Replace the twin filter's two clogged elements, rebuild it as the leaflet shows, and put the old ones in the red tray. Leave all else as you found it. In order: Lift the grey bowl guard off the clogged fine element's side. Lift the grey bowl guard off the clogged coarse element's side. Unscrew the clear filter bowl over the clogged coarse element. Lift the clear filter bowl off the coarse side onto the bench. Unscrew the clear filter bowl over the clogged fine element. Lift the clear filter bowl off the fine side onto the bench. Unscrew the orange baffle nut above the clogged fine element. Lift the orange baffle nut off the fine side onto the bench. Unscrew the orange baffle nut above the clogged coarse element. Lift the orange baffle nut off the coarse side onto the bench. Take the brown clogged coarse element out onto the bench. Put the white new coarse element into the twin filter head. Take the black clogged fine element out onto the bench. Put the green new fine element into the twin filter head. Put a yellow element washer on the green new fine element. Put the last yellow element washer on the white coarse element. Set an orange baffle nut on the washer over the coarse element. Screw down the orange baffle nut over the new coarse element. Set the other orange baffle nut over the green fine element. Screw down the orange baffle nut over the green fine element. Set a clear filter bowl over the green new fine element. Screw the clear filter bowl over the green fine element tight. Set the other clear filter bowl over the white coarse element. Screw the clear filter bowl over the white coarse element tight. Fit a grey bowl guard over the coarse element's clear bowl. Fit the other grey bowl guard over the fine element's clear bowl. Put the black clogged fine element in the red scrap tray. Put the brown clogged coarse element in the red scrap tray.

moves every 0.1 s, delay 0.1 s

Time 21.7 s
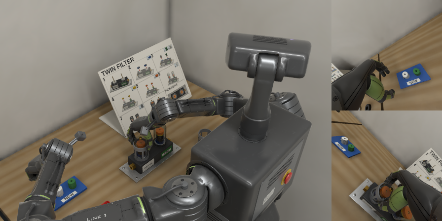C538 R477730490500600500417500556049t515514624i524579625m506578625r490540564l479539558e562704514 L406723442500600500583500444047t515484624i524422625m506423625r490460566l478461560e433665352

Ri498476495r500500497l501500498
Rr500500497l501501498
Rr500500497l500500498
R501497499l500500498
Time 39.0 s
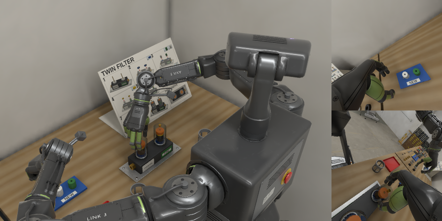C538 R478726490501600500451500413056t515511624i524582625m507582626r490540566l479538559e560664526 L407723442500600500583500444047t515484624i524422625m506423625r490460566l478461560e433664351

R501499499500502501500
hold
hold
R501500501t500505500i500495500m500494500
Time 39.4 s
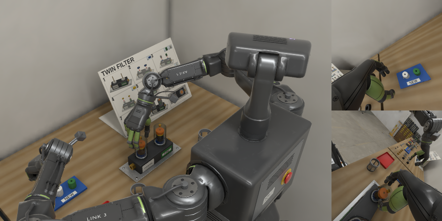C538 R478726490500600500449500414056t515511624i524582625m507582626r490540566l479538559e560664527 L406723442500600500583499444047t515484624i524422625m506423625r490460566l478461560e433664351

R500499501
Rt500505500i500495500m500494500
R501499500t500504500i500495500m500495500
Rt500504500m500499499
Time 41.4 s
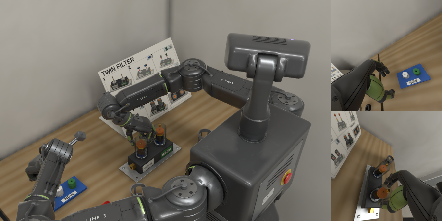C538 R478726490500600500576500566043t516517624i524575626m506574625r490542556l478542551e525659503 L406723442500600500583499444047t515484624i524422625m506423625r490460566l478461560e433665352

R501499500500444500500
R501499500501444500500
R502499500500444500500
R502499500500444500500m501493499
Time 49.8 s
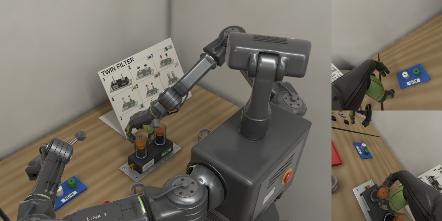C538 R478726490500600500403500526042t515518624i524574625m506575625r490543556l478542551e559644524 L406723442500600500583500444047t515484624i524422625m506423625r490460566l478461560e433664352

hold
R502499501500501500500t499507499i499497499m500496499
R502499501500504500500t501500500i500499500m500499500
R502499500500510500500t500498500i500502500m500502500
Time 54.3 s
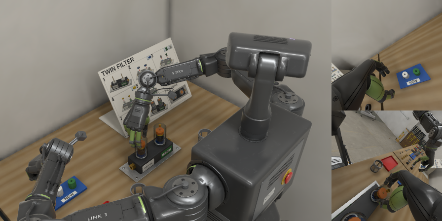C538 R477726490500600500489500401042t515518624i524575625m506575625r490540561l479539555e553665524 L406723442500600500583500444047t515484624i524422625m506423625r490460566l478461560e433664351

R502499500500444500500t501519496i499489498l500500498
R502499500500443500500t500518496i499490498m500490498r500501497l500500498
R502499500501443500500t500517497m500491498l500501498
R502498500501444500500r500501498
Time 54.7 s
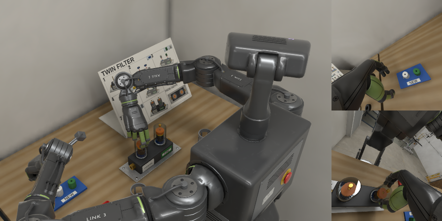C538 R477725490500600500558500418042t516518624i524575625m506575625r490541558l479540553e534666511 L406723442500600500583499444047t515484624i524422625m506423625r490460566l478461560e433664351

R502498501501444500500t500517497i499491499r500501498l500501499
R502498501501444500500m500492498l500501499e476489474
R502498501501444500500r500501499
R502498501501444500500e491491490
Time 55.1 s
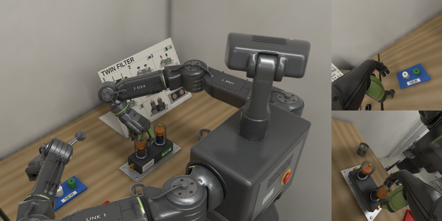C538 R477725490500600500599500486043t516517624i524575626m507575625r490542556l478541551e524662501 L406723442500600500583500444047t515484624i524422625m506423625r490460566l478461560e433664352

R502498501501444500500t499516497i499492498r499501499e499494498
R501498500500445501500t499515497m500493498
R501497500500445500500
R501497500501444500500t500516497
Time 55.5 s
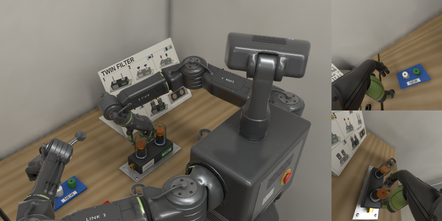C538 R477725491500600500577500564043t515517624i523575625m507575625r490543556l478541551e525658503 L406723442500600500583499444047t515484624i524422625m506423625r490460566l478461560e433664352

R501497500501445500500t500518497m500492498
R501497499500445500500t501519497i500491499
R501497499500445500500
R501496500500444500500t501518497
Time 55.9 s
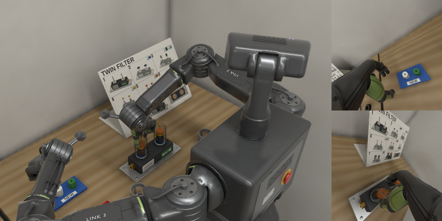C538 R477725490500600500505500600043t515517624i524575625m507575625r490543556l478541551e533650509 L406723442500600500583500444047t515484624i524422625m506423625r490460566l478461560e433664352

R501496500500444501500t501517497
R501497499500445501500t500515497i499492499
R501496499500445500500t500514498i499493499m499493498
R502498499500445500500t501513498
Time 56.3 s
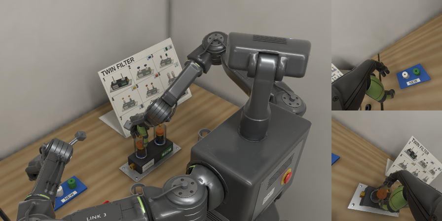C538 R477724490501600500430500571043t514517624i524575626m506575625r490543556l478541551e548645520 L406723442500600500583500444047t515484624i524422625m506423625r490460566l478461560e433664352

R502498500500449500500i499494499m500494498e538495517
R502499501500467501500t501513498
R501498501499488501500
R501500500
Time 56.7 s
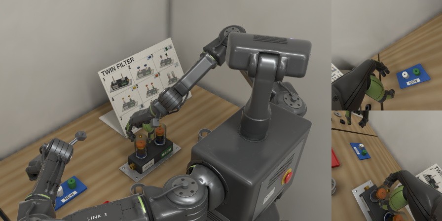C538 R478724490500600500404500529043t515517625i524575626m507575625r490543556l478541551e559643524 L407723442500600500583500444047t515484624i524422625m506423625r490460566l478461560e433664351

Rt501514498i499493499m500493499
hold
hold
R502495501
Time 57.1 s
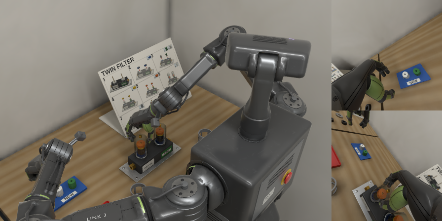C538 R477724490500600500404500529043t515517625i524575626m507575626r490543556l478541551e559644524 L406723442500600500583500444047t515484624i524422625m506423625r490460566l478461560e433664351

R502490500
R501480499
R501471499t502513498i499494499
R502467500
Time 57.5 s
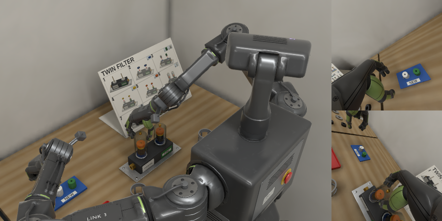C538 R477715490500600500405500530043t515517625i524575626m507575626r490543556l478541551e561639523 L406723442500600500583500444047t515484624i524422625m506423625r490460566l478461560e433664351

R500468498t502512498m499494498e505478494
R493474488500499500500t501513498
R484484477m500494498
R478503470500499500500t500515497i499492498m500493498
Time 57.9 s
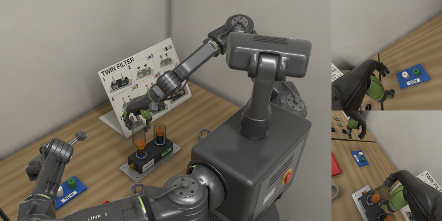C538 R474706485500600500404500529043t516517625i523575626m506575625r490543556l478541551e558632520 L407723442500600500583500444047t515484624i524422625m506423625r490460566l478461560e433664352

R477521468500499500500t500516497
R480533471500498500500
R483540476t501518497i499491499m500492498
R485544479t501519497m500491498
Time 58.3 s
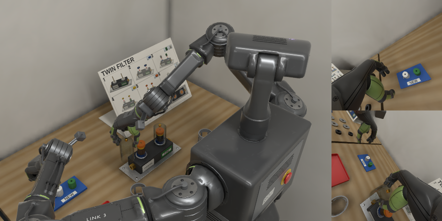C538 R463722472501600500404501527043t515517624i523575625m506575625r490543556l478541551e542640514 L406723442500600500583499444047t515484624i524422625m506423625r490460566l478461560e433664352

R487543480500499501500
R489541483
R492536488500499501500t501517497m500492498
R497525494t501515497i500492499
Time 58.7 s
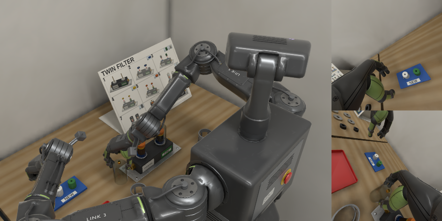C538 R459737466500600500403500526043t515517625i523575626m506575625r490543556l478541551e532653509 L406723442500600500583500444047t515484624i524422625m506423625r490460566l478461560e433664352

R500513499m500493498
R501504500500500500500t501514498
R502501500i499493499
hold
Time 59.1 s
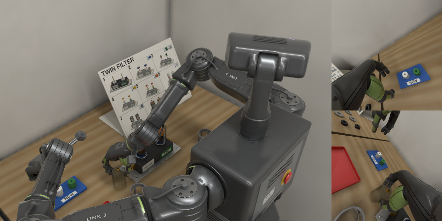C538 R458741465500600500403500525043t515517624i524575626m506575625r490543556l478541551e531656509 L406723442500600500583500444047t515484624i524422625m506423625r490460566l478461560e433664352

hold
R502500500t500507499i500496499m500497499
R502499500t500501500i501500500m500500501
Rt500498500i500502500m500502500
R502499500t500496500i500504500m500504500
Rt500492500i499509500m500508500r500499502l500499502
Rt500494500i500507500m500507500r500498506l501497503
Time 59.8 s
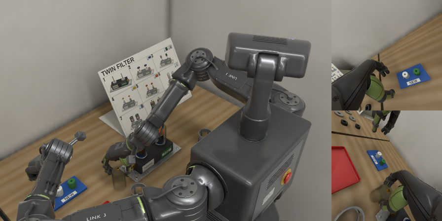C538 R458741465500600500403500525053t515512625i524580626m506580626r490542556l478541551e531656509 L406723442500600500583500444047t515484624i524422625m506423625r490460566l478461560e433664352

Rt500497500r500499504l501498505
hold
Rt500501500r500499505
Rl500500502
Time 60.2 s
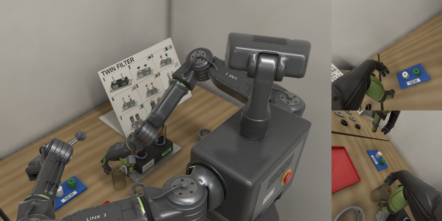C538 R459741465500600500403500525060t515509624i524584626m506584625r490540563l478539556e531656509 L406723442500600500583500444047t515484624i524422625m506423625r490460566l478461560e433664352

R502498500r500500504
R502494500r500500502l501500502
R501490500l501500502
R501483500
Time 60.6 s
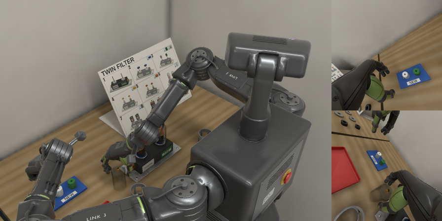C538 R459739465500600500403500525059t515510625i524584626m506584625r490540566l479539559e531655509 L406723442500600500583500444047t515484624i524422625m506423625r490460566l478461560e433664352

R502477501500501500500
R508474506500507500500
R514473514500513500500
R520477521500516500500
